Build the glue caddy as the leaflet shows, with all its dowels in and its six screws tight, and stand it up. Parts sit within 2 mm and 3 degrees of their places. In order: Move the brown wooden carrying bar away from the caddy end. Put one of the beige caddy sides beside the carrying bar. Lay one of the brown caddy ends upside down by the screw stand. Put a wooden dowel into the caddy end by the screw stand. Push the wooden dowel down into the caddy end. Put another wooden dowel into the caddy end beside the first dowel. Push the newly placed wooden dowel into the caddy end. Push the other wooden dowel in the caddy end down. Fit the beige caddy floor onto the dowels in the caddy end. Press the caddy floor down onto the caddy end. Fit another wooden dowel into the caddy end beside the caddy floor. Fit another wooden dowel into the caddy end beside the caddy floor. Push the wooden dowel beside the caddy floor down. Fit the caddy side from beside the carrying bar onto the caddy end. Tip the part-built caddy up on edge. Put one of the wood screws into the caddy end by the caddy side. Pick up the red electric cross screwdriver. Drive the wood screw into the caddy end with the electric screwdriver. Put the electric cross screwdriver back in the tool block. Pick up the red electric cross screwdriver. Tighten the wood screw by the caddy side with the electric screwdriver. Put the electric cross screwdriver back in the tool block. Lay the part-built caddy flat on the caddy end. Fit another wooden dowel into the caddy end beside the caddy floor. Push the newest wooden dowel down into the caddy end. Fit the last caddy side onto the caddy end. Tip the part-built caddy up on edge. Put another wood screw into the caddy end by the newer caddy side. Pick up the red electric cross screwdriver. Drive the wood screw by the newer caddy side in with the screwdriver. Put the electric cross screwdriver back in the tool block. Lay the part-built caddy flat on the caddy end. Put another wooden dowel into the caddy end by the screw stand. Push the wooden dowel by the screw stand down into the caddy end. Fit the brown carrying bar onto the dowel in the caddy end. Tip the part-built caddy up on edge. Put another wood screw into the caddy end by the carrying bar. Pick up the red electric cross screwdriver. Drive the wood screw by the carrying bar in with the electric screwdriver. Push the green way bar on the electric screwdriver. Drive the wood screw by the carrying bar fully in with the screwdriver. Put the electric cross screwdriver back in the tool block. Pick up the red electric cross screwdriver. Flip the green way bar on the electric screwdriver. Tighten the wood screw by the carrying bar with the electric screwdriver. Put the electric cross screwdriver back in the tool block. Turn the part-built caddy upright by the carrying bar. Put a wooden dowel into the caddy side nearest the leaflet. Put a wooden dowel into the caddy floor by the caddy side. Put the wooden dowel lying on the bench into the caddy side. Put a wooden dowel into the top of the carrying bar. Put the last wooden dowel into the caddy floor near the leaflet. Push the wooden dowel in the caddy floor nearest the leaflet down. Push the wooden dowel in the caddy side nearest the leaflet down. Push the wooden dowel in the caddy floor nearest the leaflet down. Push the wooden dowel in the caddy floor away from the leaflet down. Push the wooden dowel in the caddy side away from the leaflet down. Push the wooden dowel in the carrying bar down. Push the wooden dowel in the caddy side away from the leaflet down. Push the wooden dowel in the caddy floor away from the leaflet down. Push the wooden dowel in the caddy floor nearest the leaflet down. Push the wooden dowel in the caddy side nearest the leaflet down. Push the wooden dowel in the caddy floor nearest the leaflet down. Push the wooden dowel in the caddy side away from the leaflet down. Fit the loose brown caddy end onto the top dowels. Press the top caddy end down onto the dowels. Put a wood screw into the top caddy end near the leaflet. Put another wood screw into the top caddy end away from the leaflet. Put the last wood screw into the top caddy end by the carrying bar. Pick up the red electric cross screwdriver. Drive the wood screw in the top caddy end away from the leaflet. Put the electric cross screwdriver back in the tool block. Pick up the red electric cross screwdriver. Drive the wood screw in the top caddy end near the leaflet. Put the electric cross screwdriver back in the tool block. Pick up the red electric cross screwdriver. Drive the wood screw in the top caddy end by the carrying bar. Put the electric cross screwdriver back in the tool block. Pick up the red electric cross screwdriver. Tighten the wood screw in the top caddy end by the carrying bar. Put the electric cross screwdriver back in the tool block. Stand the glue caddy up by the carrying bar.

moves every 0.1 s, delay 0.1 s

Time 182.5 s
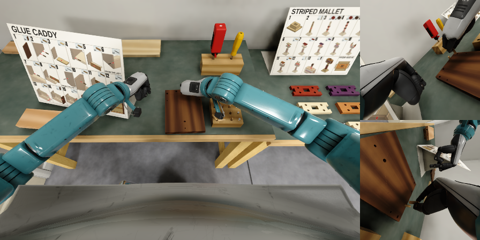C562 R510630356510577563401500516000t515541624i516560625m506544568e591590284 L468626349519594528470533410000t521456580i518453624m506457575e400596263 E500562

R474500515
R474503515
R480507513
R486510509t499503499
